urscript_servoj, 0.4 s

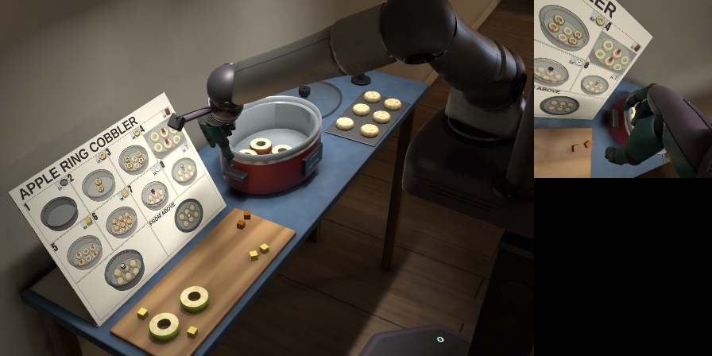R joints -82 57 -59 95 13 40 55, 501 248 207, -8 -17 -98, 90 -44 0, 44, tips 15 6 125, 15 88 125, 6 44 74, -10 40 66, -21 39 60. Torso joints 779. Base. Camera -172 1027 890, 47 -66 -59, -82 -57 -2
servoj([-1.4272, 1.0024, -1.0313, 1.6654, 0.2284, 0.6957, 0.9640])
rq_move(137)
set_thumb([0.015, 0.006, 0.125])
set_index([0.015, 0.088, 0.125])
set_middle([0.006, 0.044, 0.074])
set_ring([-0.010, 0.040, 0.066])
set_little([-0.021, 0.039, 0.060])
set_torso([0.779])
set_base([0.000, 0.000, 0.0000])

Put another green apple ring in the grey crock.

servoj([-1.5587, 1.0856, -1.0085, 1.5140, 0.2145, 0.8361, 1.0294])
rq_move(136)
set_base([0.000, 0.000, 0.0001])
